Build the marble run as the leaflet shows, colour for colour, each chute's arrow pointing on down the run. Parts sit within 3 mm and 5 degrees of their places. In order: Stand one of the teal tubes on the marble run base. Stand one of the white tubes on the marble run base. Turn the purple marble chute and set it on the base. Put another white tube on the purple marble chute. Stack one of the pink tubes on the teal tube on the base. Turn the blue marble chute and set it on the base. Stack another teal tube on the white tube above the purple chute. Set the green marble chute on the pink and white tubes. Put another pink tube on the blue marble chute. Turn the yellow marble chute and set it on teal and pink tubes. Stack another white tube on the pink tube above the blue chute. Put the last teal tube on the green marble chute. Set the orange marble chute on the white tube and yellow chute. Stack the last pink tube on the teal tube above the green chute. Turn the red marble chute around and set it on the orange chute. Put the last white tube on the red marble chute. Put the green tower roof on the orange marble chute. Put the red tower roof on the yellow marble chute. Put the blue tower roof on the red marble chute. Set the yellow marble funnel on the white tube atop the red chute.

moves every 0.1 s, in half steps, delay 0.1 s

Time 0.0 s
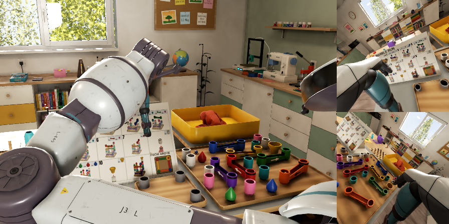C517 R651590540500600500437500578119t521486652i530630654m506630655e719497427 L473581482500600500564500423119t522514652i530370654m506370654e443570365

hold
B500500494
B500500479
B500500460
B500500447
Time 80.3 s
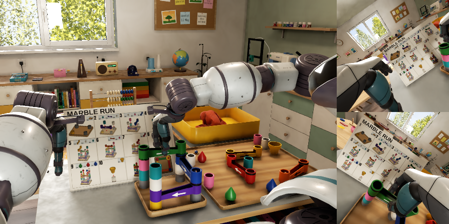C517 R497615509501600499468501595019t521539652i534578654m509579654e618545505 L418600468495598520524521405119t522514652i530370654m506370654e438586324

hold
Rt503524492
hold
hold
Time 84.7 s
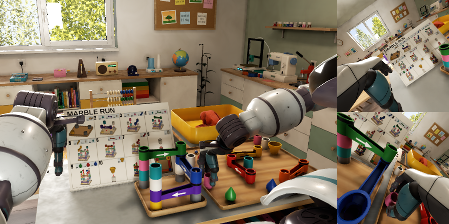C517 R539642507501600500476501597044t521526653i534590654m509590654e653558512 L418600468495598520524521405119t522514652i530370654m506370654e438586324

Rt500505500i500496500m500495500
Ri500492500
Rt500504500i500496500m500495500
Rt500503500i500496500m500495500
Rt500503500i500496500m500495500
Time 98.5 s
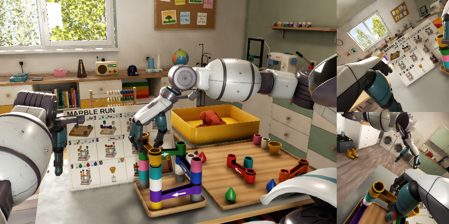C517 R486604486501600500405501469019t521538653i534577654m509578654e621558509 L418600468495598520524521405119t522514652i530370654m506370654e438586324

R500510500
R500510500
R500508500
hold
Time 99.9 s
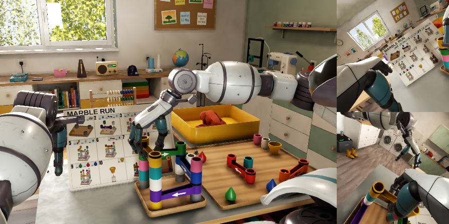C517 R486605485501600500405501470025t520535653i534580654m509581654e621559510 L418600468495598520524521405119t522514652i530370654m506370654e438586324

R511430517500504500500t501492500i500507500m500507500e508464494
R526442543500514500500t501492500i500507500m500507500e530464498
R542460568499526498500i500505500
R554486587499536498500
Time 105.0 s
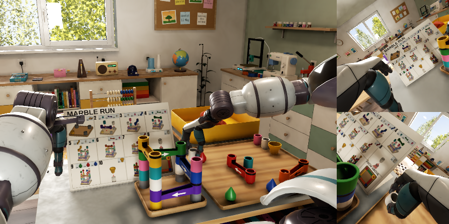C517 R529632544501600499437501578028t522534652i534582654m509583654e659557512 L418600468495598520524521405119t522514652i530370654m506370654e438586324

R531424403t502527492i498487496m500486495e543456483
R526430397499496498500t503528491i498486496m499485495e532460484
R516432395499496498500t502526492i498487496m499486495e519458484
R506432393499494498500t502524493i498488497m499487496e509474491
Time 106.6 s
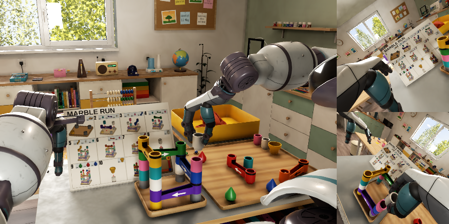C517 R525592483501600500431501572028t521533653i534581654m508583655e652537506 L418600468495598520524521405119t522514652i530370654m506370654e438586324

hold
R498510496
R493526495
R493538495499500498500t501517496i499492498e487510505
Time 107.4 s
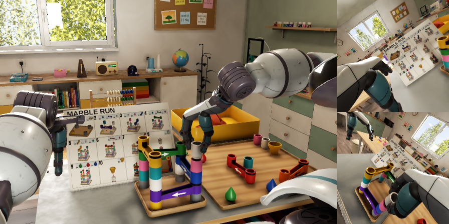C517 R524599482501600499431502572028t521533653i534581654m509583655e650540507 L418600468495598520524521405119t522514652i530370654m506370654e438586324

R500512500
R500510500
R500510500
hold
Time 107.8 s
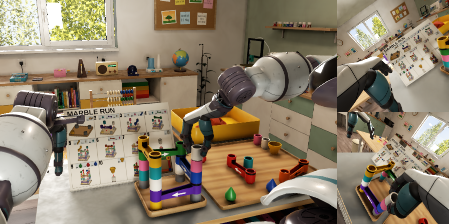C517 R525603482501600499431501572028t521533653i534581654m509583655e650541508 L418600468495598520524521405119t522514652i530370654m506370654e438586324

R500504500
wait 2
Rt501509498i499496499m500496499
Rt501500500i500500501m500499500
Rt500499500i500501500m500501500
hold
Rt500499500i500501500m500501500
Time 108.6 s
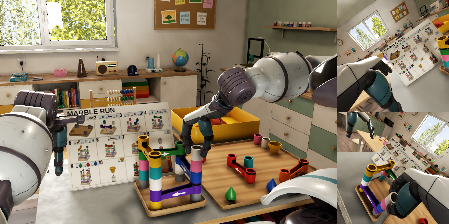C517 R525603482501600499431501572031t521532653i534582655m509584655e650542508 L418600468495598520524521405119t522514652i530370654m506370654e438586324

R500498500i500501500m500501500
R500482500t500495500i500506500m500505500
R502464504t500494500i500507500m500506500
R511452512500502500500t500496500e520478492
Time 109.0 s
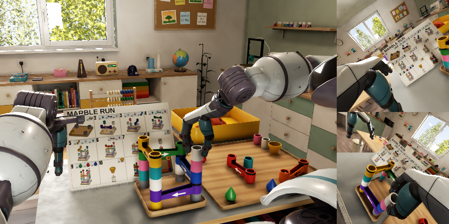C517 R525601482501600499431501572038t521528653i534586655m509588655e650541508 L418600468495598520524521405119t522514652i530370654m506370654e438586324

R524454526m500501500e536480491
R546474546500504500500e561498496
R564502564500506500500e580522502
R579528579500508500500e596538502
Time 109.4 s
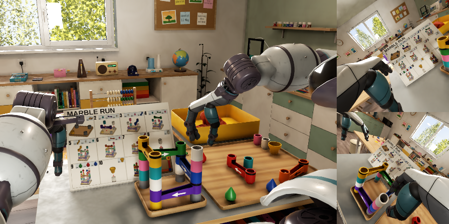C517 R529594486501600499432501573044t521526653i534590655m509590655e657539506 L418600468495598521524521405119t522514652i530370654m506370654e438586324

R584542585500510500500e597546500
R585550587500512500500e597548495
R584552585500512500500e592548491
R584554585502512499500e588550488
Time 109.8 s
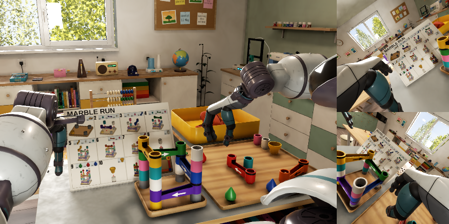C517 R545601503501600499437501577044t521526653i534590655m509590655e676547506 L418600468495598521524521405119t522514652i530370654m506370654e438586324

R585552587502512499500e586544483
R585554587502512499500e582546480
R585552587500514500500e576540477
R584554585500512500500
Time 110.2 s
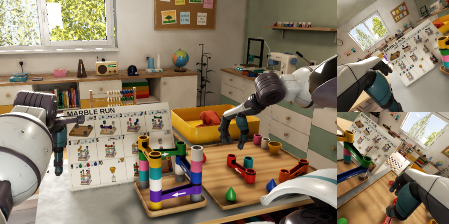C517 R565614522501600499444501583044t521526653i534590655m509590655e693556503 L418600468495598521524521405119t522514652i530370654m506370654e438586324

R581552584502510499500
R574554574502508499500
R562552563500508500500e545526479
R543544543
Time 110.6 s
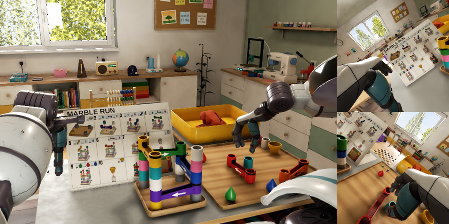C517 R580624538501600499450501586044t521526653i534590655m509590655e707565498 L418600468495598521524521405119t522514652i530370654m506370654e438586324

R524532526
R510518511
R502506504502502499500
hold
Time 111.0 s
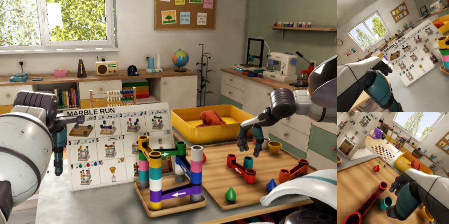C517 R585630542501600499451502587044t521526653i534590655m509590655e711568496 L418600468495598521524521405119t522514652i530370654m506370654e437587324

R499500498
hold
hold
R500518500
R498536501500498500500
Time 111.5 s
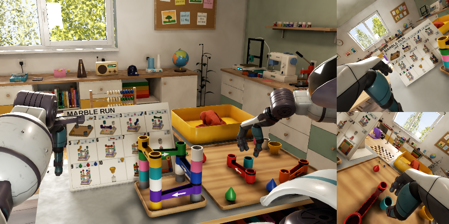C517 R585630542501600499452501588044t521526653i534590655m509590655e711568496 L418600468495598520524521405119t522514652i530370654m506370654e438587324

R498550501
R499550503
R500540500
R502528499
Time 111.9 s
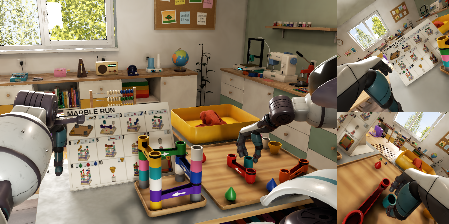C517 R585637542501600499451501587044t521526653i534590655m509590655e710572497 L418600468495598520524521405119t522514652i530370654m506370654e438587324

hold
R500504500
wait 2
Rt500504500i500496500m500496500
Rt500506500i500494500m500494500
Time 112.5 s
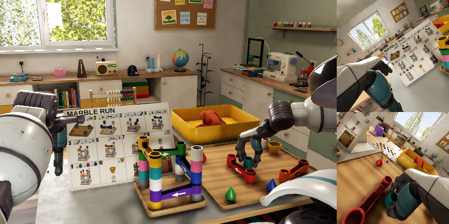C517 R585642543501600499451501587044t521526653i534590655m509590655e710573497 L418600468495598520524521405119t522514652i530370654m506370654e438587324

Rm500494500
Rt500504500i499494500m500494500
Rt500504500
Rt501506498i499497499m500497498
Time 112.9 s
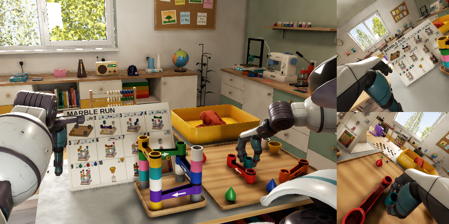C517 R585642542501600499451501587033t521531653i534584655m509584655e710573497 L418600468495598520524521405119t522514652i530370654m506370654e438587324

Rt502518495i499493497m500492496
R500498500t503528491i499488496m499488494
R500482500i499487496m499487495e497484499
R495460498t502529491i498486496m499486495
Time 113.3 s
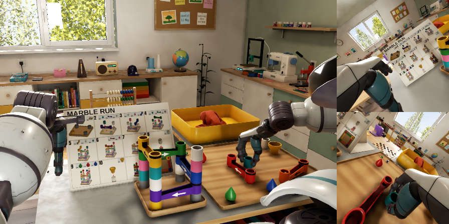C517 R585642543501600499451501587029t522533653i533582654m509582654e710573497 L418600468495598520524521405119t522514652i530370654m506370654e438587324

R478432491m500486495
R460420483
R433412474t502527491m500487495e443458525
R413418466t502525492i499487496m499488495e420450532
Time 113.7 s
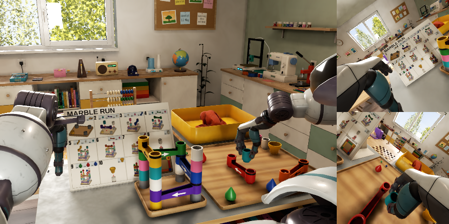C517 R582633541501600499451501587028t522534653i533582654m509582654e708568498 L418600468495598520524521405119t522514652i530370654m506370654e438586324

R397426461t502524493i499488497m499488496e406448535
R390432457t502523493e396450533
R389438456i498489497m500489496e393448528
R390438457t501522494e392448522
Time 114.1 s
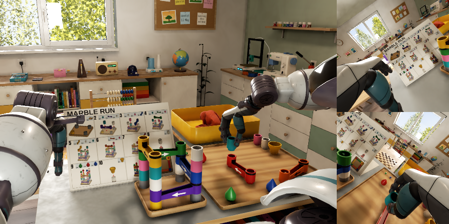C517 R562615534501600499451501587028t522534653i534582654m508582654e690558505 L418600468495598520524521405119t522514652i530370654m506370654e438586324

R390438457t501521494e389452516
R389438456e389458512
R389438456i499490497m500490496e388458506
R392440456501500502500e391454498
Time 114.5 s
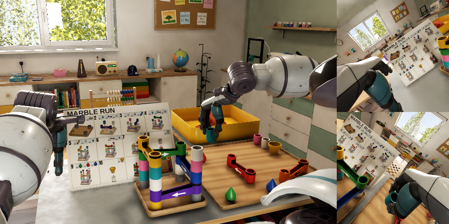C517 R540603525501600499451501587029t521533653i534582654m509582654e668549508 L418600468495598520524521405119t522514652i530370654m506370654e438586324

R401450461e400460493
R417464466
R441482477
R461496486
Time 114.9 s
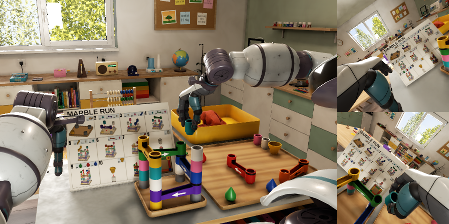C517 R520593517501600499451501587029t521534653i534582654m509583654e648541507 L418600468495598520524521405119t522514652i530370654m506370654e438586324

R483504493
hold
Rt502522494i498489497m499488496
hold
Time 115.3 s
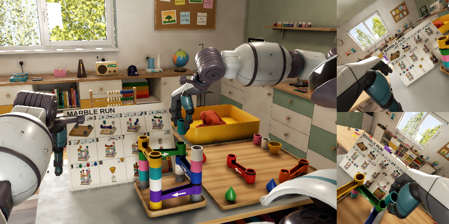C517 R515592516501600500451501587029t521534653i534582654m509583654e643541507 L418600468495598520524521405119t522514652i530370654m506370654e438586324

hold
R495520498
R491536496e488512504
R491546496e491514505
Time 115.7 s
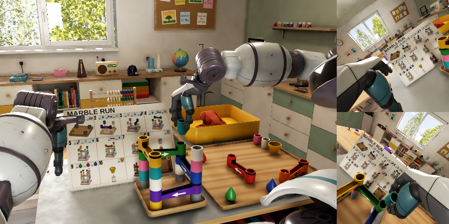C517 R514593515500600500451500587029t521533653i534582654m509582654e642541507 L418600468495598521524521405119t522514652i530370654m506370654e438586324

R495536498e497510504
R500526500
R503516501
R502512499
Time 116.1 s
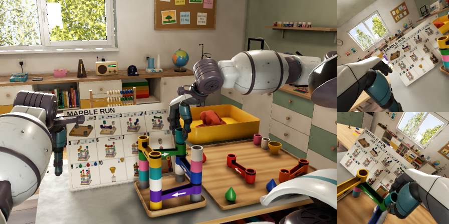C517 R513601515501600500451501587029t521533653i534582654m509582654e641544508 L418600468495598520524521405119t522514652i530370654m506370654e438586324

R500512500
R500512500
R500510500
hold
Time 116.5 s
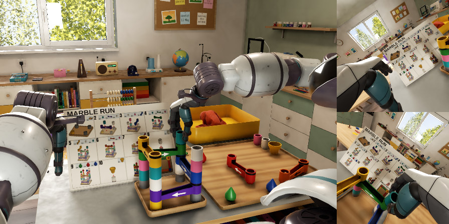C517 R513603515501600500451500587029t521533653i534582654m509582654e641545509 L418600468495598520524521405119t522514652i530370654m506370654e438586324

hold
Rt501511497i499495499m500494498
Rt500499500i500499500m500499500
R500502500500502500500i500501500m500501500
hold
Rt500501500i500501500m500501500
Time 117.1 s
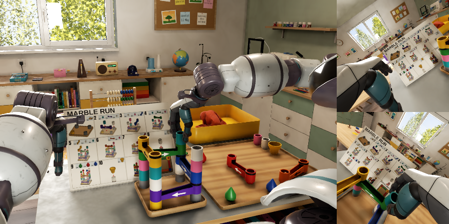C517 R513604515501600500451500587032t521531653i534583654m509583654e641545509 L418600468495598520524521405119t522514652i530370654m506370654e438586324

R500498500t500499500i500501500m500501500
R500482500t500495500i500505500m500505500
R503464501t500499500i500501500m500502500
R515450508t500501500i500499500m500499500e517478494
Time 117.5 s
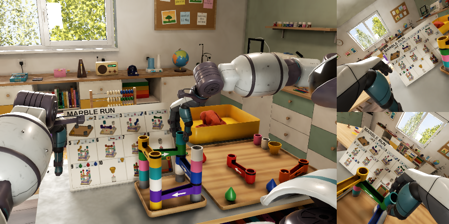C517 R513602515501600500452500588038t521528653i534587654m509587654e641545509 L418600468495598520524521405119t522514652i530370654m506370654e438586324

R533452517m500498500e533480494
R562468529500498500500e569492498
R589492537497496499500e593510502
R610516543497496499500e614526502
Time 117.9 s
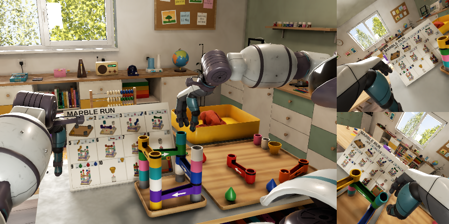C517 R522594519501600500451500587034t521530653i534585654m509585654e648542508 L418600468495598521524521405119t522514652i530370654m506370654e438586324

R619530542500496500500e623534498
R622540536500494500500e629542492
R622542532500494500500e627544484
R622542527499494498500e623544477
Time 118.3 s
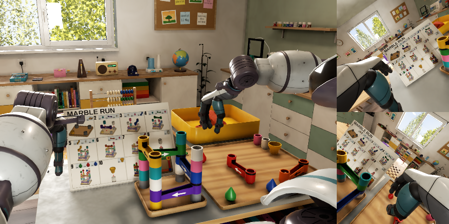C517 R546600526500600500448501585034t521530653i534585654m509585654e672548507 L418600468495598521524521405119t522514652i530370654m506370654e438586324

R622540523499494498500e621542469
R624540517499494498500e622546462
R626540514500494500500e624550452
R625542508497494499500e620550445
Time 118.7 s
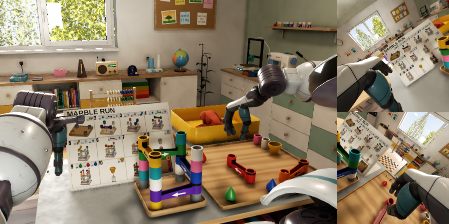C517 R570608530501600500444501583034t521530653i534585654m509585654e697557501 L418600468495598521524521405119t522514652i530370654m506370654e438586324

R625542503497494499500e616548436
R625542499499494498500e614548428
R625542494500494500500e611550418
R624540488500494500500
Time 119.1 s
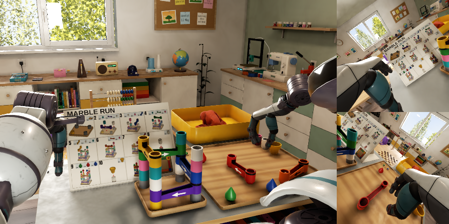C517 R592616531501600499441501581034t521530653i534585654m509585654e721567489 L418600468495598520524521405119t522514652i530370654m506370654e438587324

R622544484
R608542483499496498500
R590542483
R562534489
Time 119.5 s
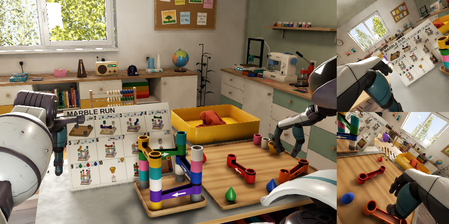C517 R616624528500600499438501579034t521530653i534585654m509585654e741578470 L418600468495598521524521405119t522514652i530370654m506370654e438587324

R537530492
R514516497
hold
R500500500
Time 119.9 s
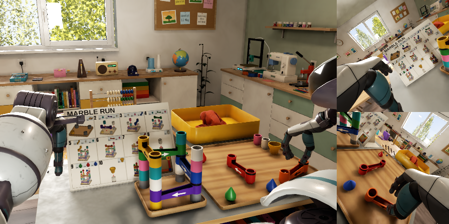C517 R625630525501600499438501578034t521530653i534585654m509585654e748582462 L418600468495598521524521405119t522514652i530370654m506370654e437587324

hold
hold
R498516501500498500500
R499534503
R499550503
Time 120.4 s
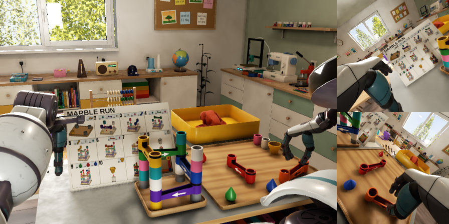C517 R625632526501600499437501578034t521530653i534585654m509585654e748582462 L418600468495598521524521405119t522514652i530370654m506370654e437587324

R501552502
R500548500
R500536500
R499524498
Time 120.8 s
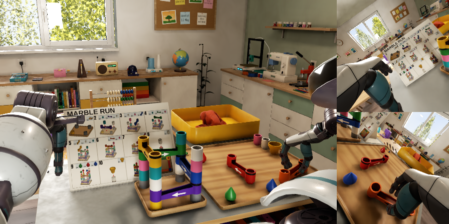C517 R625642526501600499437502578034t521530653i534585654m509585654e748583462 L418600468495598520524521405119t522514652i530370654m506370654e437587324

R500514500
R500508500
hold
hold
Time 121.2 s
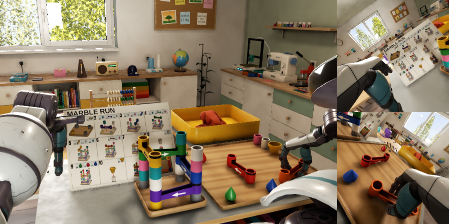C517 R625644526501600499437501578034t521530653i534585654m509585654e748583462 L418600468495598520524521405119t522514652i530370654m506370654e437587324

hold
Rt500502500i500498500m500497500
Rt500506500i500494500m500495500
Rt500509500i500496500m500495500
Rt500503500i500496500m500495500
Rt500503500i500496500m500495500
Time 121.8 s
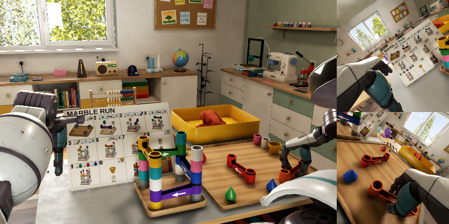C517 R625644526501600499437501578025t521536653i534580654m509581654e748583462 L418600468495598520524521405119t522514652i530370654m506370654e437587324

Rt500499500i500501500m500499500
Rt501513497i499496499m500496498
R500498500t503525492i498491497m500490495
R494482501t503531488i498485495m499486493
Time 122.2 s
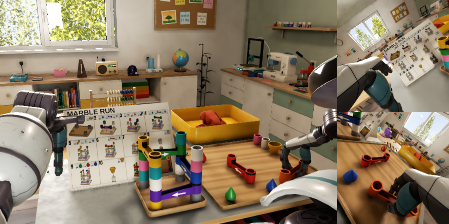C517 R625644526501600499437501578022t521537653i534579654m509579655e748583462 L418600468495598520524521405119t522514652i530370654m506370654e437587324

R485462501t503529489
R460442505498502501500i498484495m499485494
R433432510500504500500e452468565
R403430512500506500500t503528490i498485495e429454588
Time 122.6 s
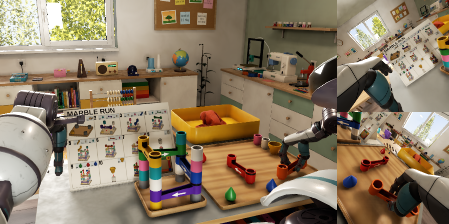C517 R622638526501600499437501578019t522540652i533579654m509579654e746582465 L418600468495598520524521405119t522514652i530370654m506370654e437587324

R386436509500508500500t502526490m499486494e410446596 Le501496497
R377444502500508500500t502525492i498486496m499487495e398444595
R375448497500508500500t502524492i498487496
R376448490502508499500t502523492
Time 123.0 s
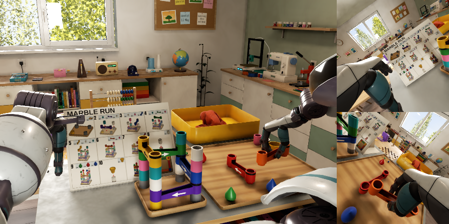C517 R601625528500600498442502581019t522539652i533579654m509579654e729572483 L418600468495598520524521405119t522514652i530370654m506370654e438586324

R376446485500510500500i499488496m499488495
R377448475500510500500t502522493e376446566
R379448470500512500500m499489495e374442556
R380446463503510501500e374438544
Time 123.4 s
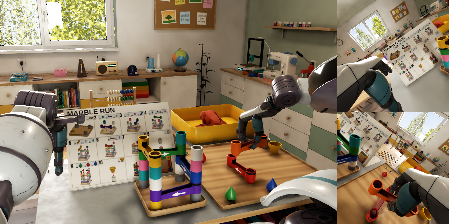C517 R576615526501600498447502585019t522539653i534579654m509578654e706562498 L418600468495598520524521405119t522514652i530370654m506370654e437587324

R383448457503510501500e374442535
R387448450501510502500e376442526
R390446444500512500500
R395446435500512500500
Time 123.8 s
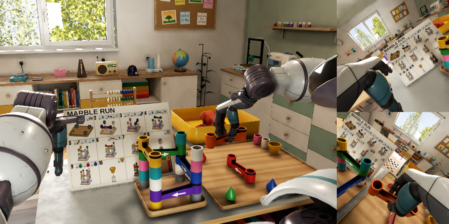C517 R552605518501600499454502589019t522539653i534578654m509578654e680550506 L418600468495598520524521405119t522514652i530370654m506370654e438586324

R398448429502510499500e375446501
R403450424502508499500e376444492
R404448419501508502500e378442482
R410450412501508502500e383448477
